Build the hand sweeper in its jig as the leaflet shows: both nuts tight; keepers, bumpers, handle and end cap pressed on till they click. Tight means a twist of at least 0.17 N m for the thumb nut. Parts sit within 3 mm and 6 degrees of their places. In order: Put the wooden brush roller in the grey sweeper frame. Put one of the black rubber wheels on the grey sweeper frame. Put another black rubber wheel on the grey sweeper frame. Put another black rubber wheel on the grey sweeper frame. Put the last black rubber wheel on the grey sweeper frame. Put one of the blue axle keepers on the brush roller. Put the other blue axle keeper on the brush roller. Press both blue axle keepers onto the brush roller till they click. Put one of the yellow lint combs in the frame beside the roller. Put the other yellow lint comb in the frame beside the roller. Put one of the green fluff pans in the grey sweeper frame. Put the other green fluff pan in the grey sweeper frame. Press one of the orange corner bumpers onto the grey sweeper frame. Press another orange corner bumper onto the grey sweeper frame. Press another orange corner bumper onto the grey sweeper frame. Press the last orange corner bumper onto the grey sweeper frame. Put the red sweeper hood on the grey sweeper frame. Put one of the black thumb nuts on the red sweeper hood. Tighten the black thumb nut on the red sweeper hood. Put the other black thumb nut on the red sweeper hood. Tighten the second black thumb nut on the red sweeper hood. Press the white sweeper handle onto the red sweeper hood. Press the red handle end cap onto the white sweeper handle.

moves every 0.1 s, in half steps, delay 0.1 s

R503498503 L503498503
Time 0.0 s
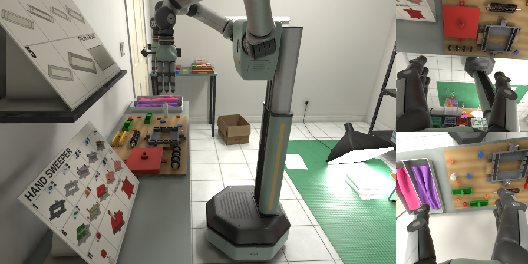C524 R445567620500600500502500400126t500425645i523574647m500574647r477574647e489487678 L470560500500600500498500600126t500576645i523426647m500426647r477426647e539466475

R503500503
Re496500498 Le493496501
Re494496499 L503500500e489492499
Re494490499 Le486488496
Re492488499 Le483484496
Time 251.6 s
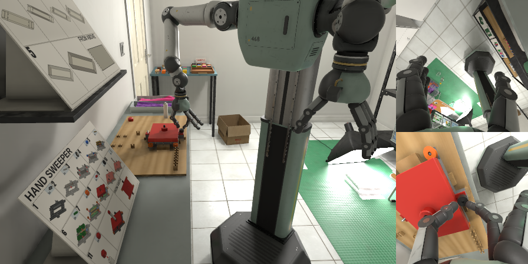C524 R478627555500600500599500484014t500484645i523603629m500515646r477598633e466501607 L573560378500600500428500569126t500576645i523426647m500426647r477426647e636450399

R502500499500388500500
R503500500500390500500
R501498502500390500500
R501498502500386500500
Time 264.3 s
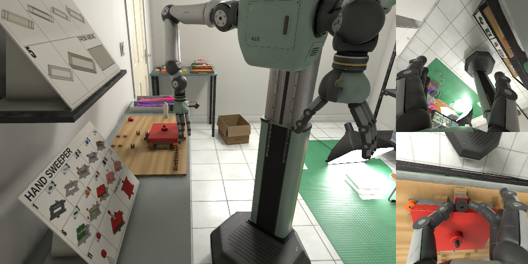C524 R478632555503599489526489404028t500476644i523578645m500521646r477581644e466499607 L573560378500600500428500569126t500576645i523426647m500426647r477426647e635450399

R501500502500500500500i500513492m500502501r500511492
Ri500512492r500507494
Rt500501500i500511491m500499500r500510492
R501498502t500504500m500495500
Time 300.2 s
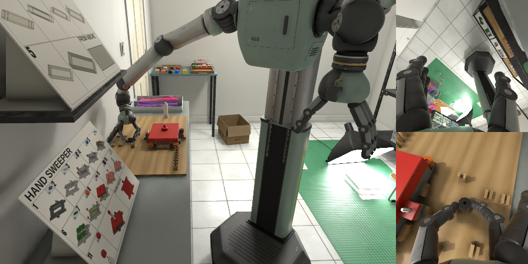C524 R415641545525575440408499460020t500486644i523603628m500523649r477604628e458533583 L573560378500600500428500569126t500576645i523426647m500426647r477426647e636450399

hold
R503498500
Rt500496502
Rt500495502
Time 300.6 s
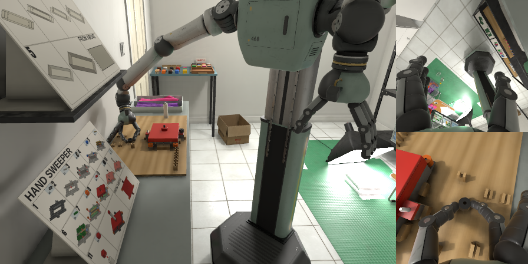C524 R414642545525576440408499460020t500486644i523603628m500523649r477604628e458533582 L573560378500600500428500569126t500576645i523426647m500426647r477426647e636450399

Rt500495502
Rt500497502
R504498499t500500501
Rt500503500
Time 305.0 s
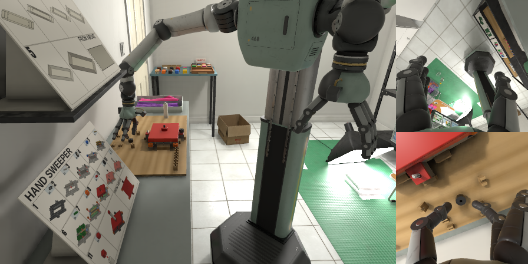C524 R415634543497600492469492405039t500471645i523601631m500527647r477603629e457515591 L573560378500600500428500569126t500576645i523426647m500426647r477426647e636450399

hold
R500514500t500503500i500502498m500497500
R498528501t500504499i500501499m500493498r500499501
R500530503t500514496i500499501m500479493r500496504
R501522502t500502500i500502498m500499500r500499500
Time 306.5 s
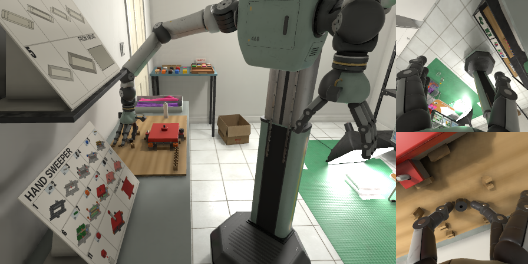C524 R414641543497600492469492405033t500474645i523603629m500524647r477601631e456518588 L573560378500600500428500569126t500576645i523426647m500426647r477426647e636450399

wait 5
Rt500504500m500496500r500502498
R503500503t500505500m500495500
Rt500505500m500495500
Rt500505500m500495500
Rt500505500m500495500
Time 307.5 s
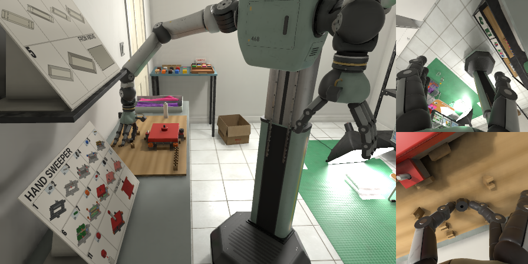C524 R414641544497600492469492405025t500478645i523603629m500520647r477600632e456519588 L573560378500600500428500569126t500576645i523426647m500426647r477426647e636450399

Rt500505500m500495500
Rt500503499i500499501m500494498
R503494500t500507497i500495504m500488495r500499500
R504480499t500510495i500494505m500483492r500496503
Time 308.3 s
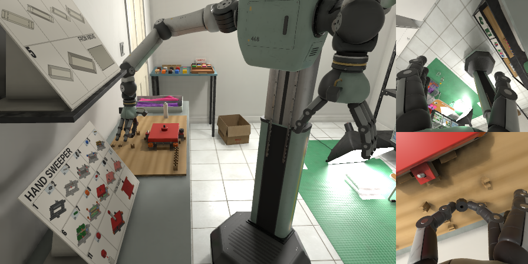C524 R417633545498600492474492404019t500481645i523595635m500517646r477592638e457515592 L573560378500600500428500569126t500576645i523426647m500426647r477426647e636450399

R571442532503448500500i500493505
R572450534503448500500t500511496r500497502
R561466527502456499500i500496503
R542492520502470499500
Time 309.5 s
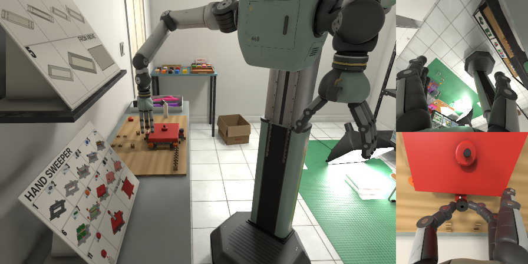C524 R435626553501600495520495402019t500481645i523584643m500517646r477587641e464505605 L573560378500600500428500569126t500576645i523426647m500426647r477426647e636450399

hold
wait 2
R503502503
R504504505
R505506503
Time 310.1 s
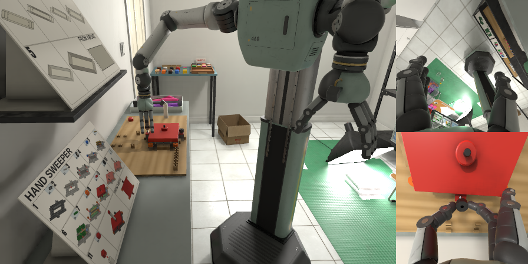C524 R435627553501600495520495402019t500481645i523584643m500517646r477587641e464505604 L573560378500600500428500569126t500576645i523426647m500426647r477426647e636450399

hold
hold
R501500502
hold
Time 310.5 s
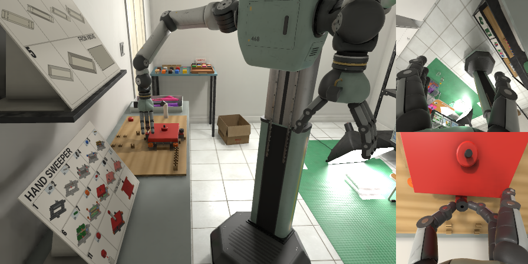C524 R435628553501600495520495402019t500481645i523584643m500517646r477587641e464506604 L573560378500600500428500569126t500576645i523426647m500426647r477426647e636450399

hold
hold
R503500500500498500500
hold
R503502500
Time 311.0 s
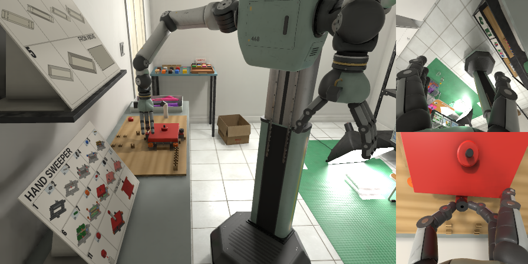C524 R435628554501600495521495402019t500481645i523584643m500517646r477587641e464506604 L573560378500600500428500569126t500576645i523426647m500426647r477426647e636450399

R503504500
R501506502
R501504502
R503502500
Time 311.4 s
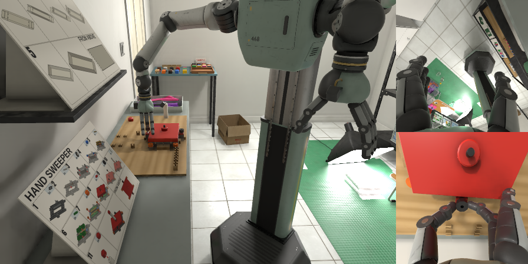C524 R435629554501600495521495402019t500481645i523584643m500517646r477587641e464506604 L573560378500600500428500569126t500576645i523426647m500426647r477426647e636450399

hold
hold
hold
R500502500498502501500
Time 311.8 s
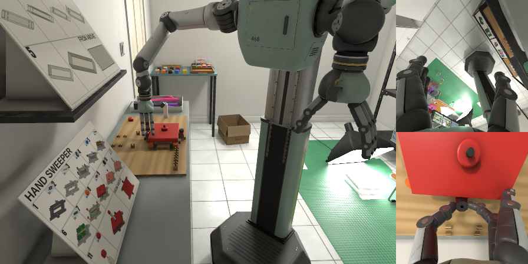C524 R435630554501600495521495402019t500481645i523584643m500517646r477587641e463507604 L573560378500600500428500569126t500576645i523426647m500426647r477426647e636450399

R502506499
R502506499
hold
R502500499
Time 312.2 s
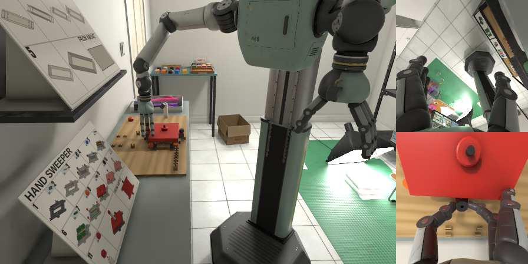C524 R435631553501600494520494402019t500481645i523584643m500517646r477587641e463507603 L573560378500600500428500569126t500576645i523426647m500426647r477426647e636450399

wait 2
Rt500508497i500504498m500488496
Rt500503499i500501499m500496499
R503498500t500499500i500499500m500501500
Ri500499501
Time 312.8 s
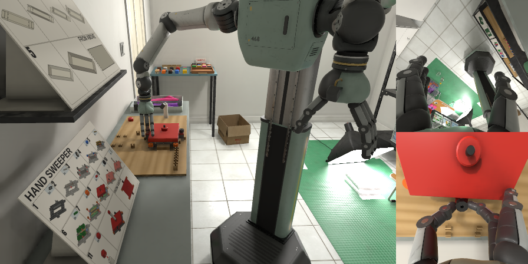C524 R435631553501600494520494402019t500481645i523586642m500517646r477587641e463507603 L573560378500600500428500569126t500576645i523426647m500426647r477426647e636450399

Rt500499500i500497502m500501500
Rm500501500
Rt500497500i500503498m500503500r500503498
Rt500496500m500504500
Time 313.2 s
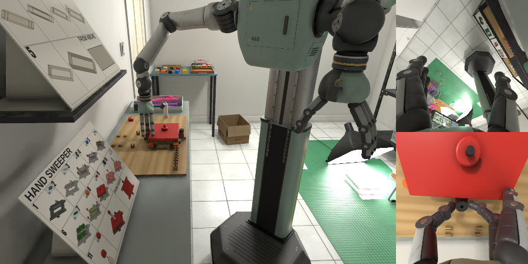C524 R435631553501600494520494402023t500479645i523583644m500519647r477587641e463507603 L573560378500600500428500569126t500576645i523426647m500426647r477426647e636450399

Rt500496500
Ri500508495r500505496
Rt500499500i500511492r500508494
R501496502i500510493r500508493
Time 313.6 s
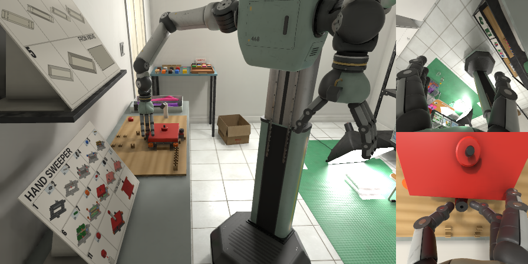C524 R435631553501600494520494402030t500475645i523588641m500523647r477590639e463507603 L573560378500600500428500569126t500576645i523426647m500426647r477426647e636450399

R502494499r500509493
R502488499503500500500r500506495
R500482500507492502500i500504496r500505496
R500478500508458504500i500504496
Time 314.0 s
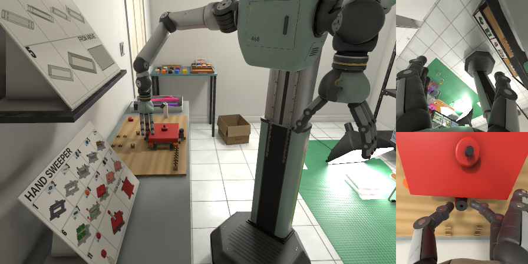C524 R435630553501600495520495402031t500475645i523597634m500523647r477601631e463507603 L573560378500600500428500569126t500576645i523426647m500426647r477426647e636450399

R502478499507426502500
R502486499506444501500i500507494
hold
R503498500
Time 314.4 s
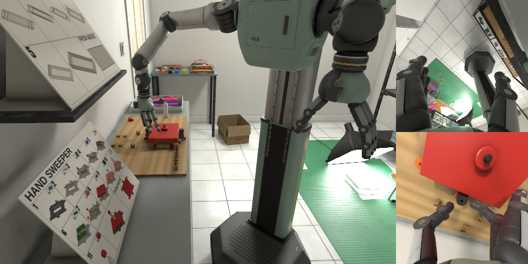C524 R434626553500600500554500416031t500475645i523597634m500523647r477602630e463507603 L573560378500600500428500569126t500576645i523426647m500426647r477426647e636450399

Ri500502498
Rt500502500m500498500
Rt500505500m500495500
R503500500500494500500t500505500
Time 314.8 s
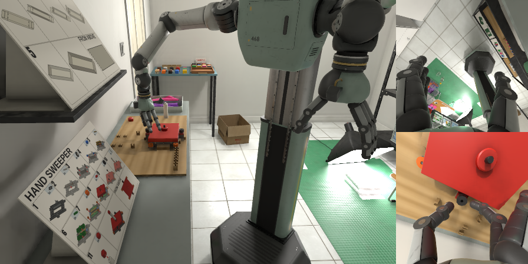C524 R434626553500600500555500417030t500475645i523602629m500522647r477602630e463507603 L573560378500600500428500569126t500576645i523426647m500426647r477426647e636450399

R503500500500464500500t500505500m500495500
R503500500500438500500t500505500m500495500
R503502500498454501500t500504499i500499500m500493498
R503506500498484501500t500514495i500495504m500479491r500498502
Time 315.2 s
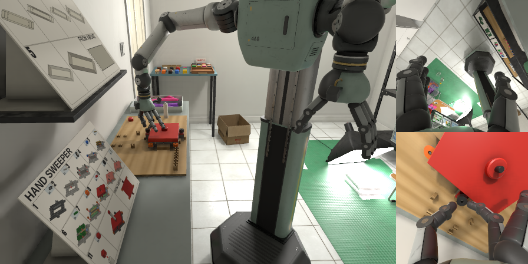C524 R435627553500600500577500436018t500481645i523602629m500516647r477602630e463507603 L573560378500600500428500569126t500576645i523426647m500426647r477426647e636450399

R503508503500498500500t500502500i500501500m500499500r500501499
R501510502500508500500t500507498i500499501m500491497r500499501
R503508500500546500500t500496502i500503498m500510504r500502498
R503506500500588500500t500496502m500509504
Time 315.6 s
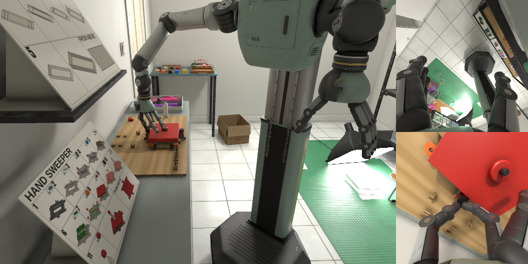C524 R434628553500600500575500434001t500488643i523601630m500506643r477601631e463507602 L573560378500600500428500569126t500576645i523426647m500426647r477426647e636450399

R503504500500610500500t500494503m500511505
R504504499500614500500m500513505
R504506499499612498500t500495502m500514505
R503506497499614498500t500496501m500515505
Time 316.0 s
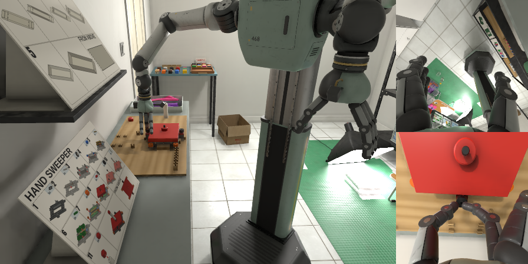C524 R435628553499600500505500400006t500484645i523603629m500508643r477601631e463508602 L573560378500600500428500569126t500576645i523426647m500426647r477426647e636450399

R502506499500612500500m500516506
R500506497500612500500m500517506
R500506497500614500500t500499500m500518507
R500506500500614500500t500501500m500519507e493498495
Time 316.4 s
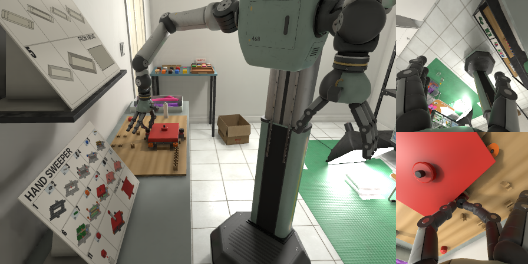C524 R435628553500600500430500429011t500481646i523603629m500509644r477601631e463508602 L573560378500600500428500569126t500576645i523426647m500426647r477426647e635450399

R500506500500612500500t500502499m500520507
R500504500500604500500t500503499m500520506
R501498502500568500500m500519505
R501490504500516500500
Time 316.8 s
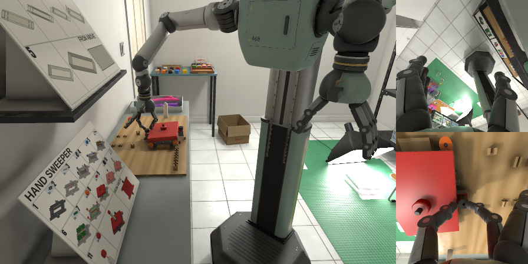C524 R435628552500600500400500498018t500482645i523603629m500518648r477601631e462508602 L573560378500600500428500569126t500576645i523426647m500426647r477426647e635450399

R501490502500458500500m500499500
R501494502500414500500m500488497
R503498500500394500500m500486496
R503496500500388500500
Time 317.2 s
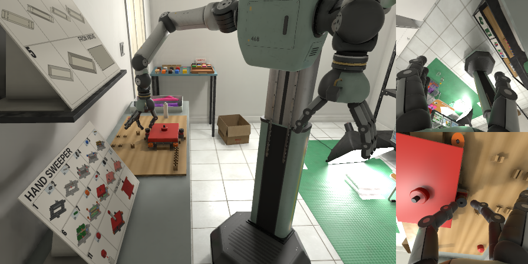C524 R435627553500600500408500461021t500483645i523603629m500522649r477601631e463507603 L573560378500600500428500569126t500576645i523426647m500426647r477426647e636450399

R503496500500388500500
R501498502500386500500
R501500502500390500500m500499500
R503500500500390500500
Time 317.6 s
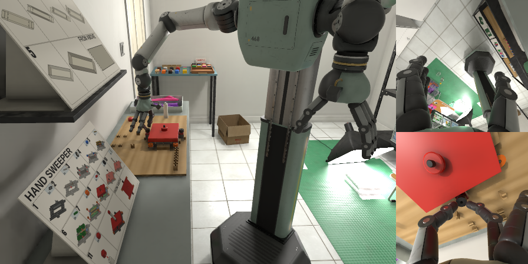C524 R435627553500600500469500405015t500483645i523603629m500516647r477601631e463507603 L573560378500600500428500569126t500576645i523426647m500426647r477426647e636450399

R503498500500390500500
R503498500500390500500
R503498500500388500500
R503500500500396500500
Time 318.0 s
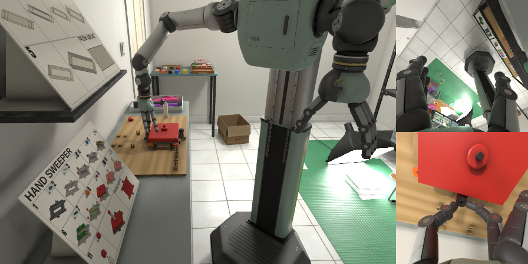C524 R435627553500600500548500413015t500483645i523603629m500515647r477601631e463507603 L573560378500600500428500569126t500576645i523426647m500426647r477426647e636450399

R503506500500434500500
R501514502500482500500
R501510502500542500500
R503504500500588500500
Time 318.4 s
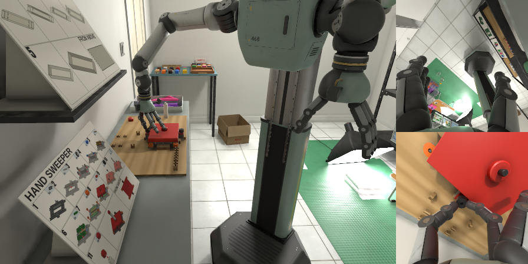C524 R435628553500600500575500434015t500483645i523603629m500515646r477601631e462508602 L573560378500600500428500569126t500576645i523426647m500426647r477426647e636450399

R503504500500610500500
R503504500500614500500m500499500
R503504500500614500500
R503504500500614500500
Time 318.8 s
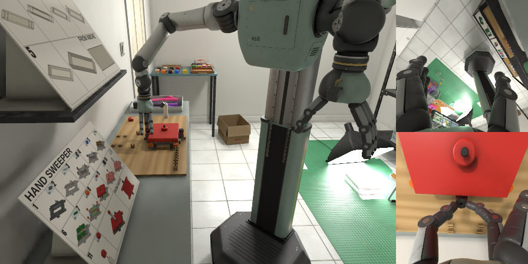C524 R435628553500600500506500400015t500483645i523603629m500515646r477601631e463508602 L573560378500600500428500569126t500576645i523426647m500426647r477426647e636450399

R503504500500614500500t500501500
R503502500500612500500
R503502500500612500500e495498497
R504502502500612500500
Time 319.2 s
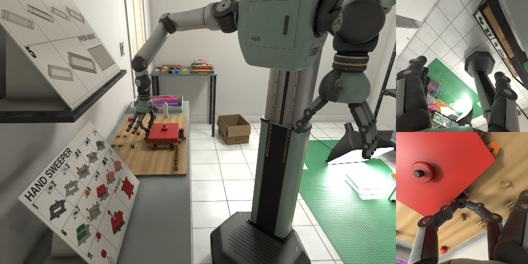C524 R434628553500600501430501429015t500483645i523603629m500515646r477601631e463508602 L573560378500600500428500569126t500576645i523426647m500426647r477426647e635450399

R503502500498614501500m500499501
R506504501498606501500t500502500
R504504499500566500500
R503504500500526500500
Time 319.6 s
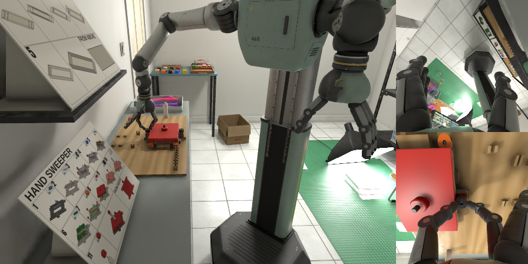C524 R435628553500600500400500497015t500484645i523603629m500516647r477601631e463508602 L573560378500600500428500569126t500576645i523426647m500426647r477426647e636450399

hold
hold
R503496497
R503488497499494498500m500498499
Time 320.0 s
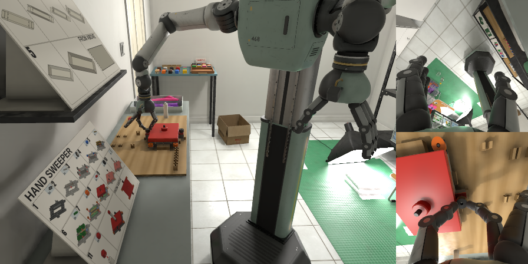C524 R435628553500600500400500502014t500484645i523603629m500516647r477601631e463508602 L573560378500600500428500569126t500576645i523426647m500426647r477426647e636450399

R502490499499454498500
R501494502500412500500t500499500m500499499
R503496500500394500500m500501500
R503496500500390500500
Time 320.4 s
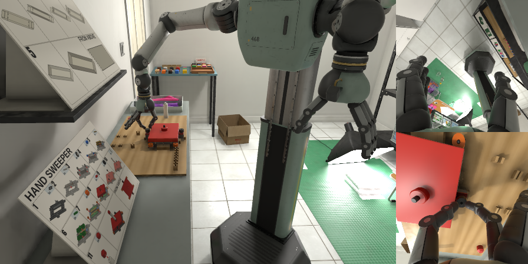C524 R435627553500600500409500460012t500484645i523603629m500514646r477601631e463507603 L573560378500600500428500569126t500576645i523426647m500426647r477426647e636450399

R503498500500388500500
R503498500498386501500
R503498500498388501500
R501498502500390500500
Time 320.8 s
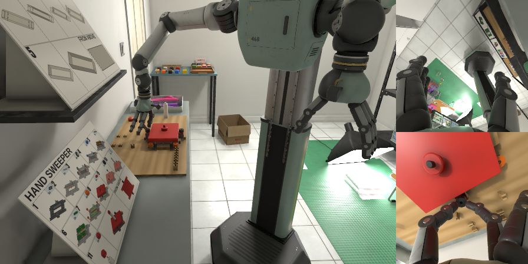C524 R435627553500600500469500405014t500484645i523603629m500515646r477601631e463507603 L573560378500600500428500569126t500576645i523426647m500426647r477426647e636450399

R501498502500390500500
R501498502500388500500
R501498502501390502500
R503500500500398500500
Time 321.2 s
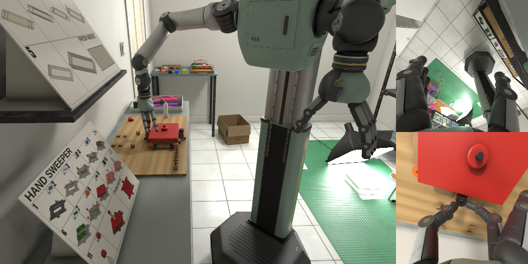C524 R435627553500600500549500413014t500484645i523603629m500515646r477601631e463507603 L573560378500600500428500569126t500576645i523426647m500426647r477426647e636450399

R504508499500434500500
R503514500500484500500
R502510499500542500500
R503504500500590500500
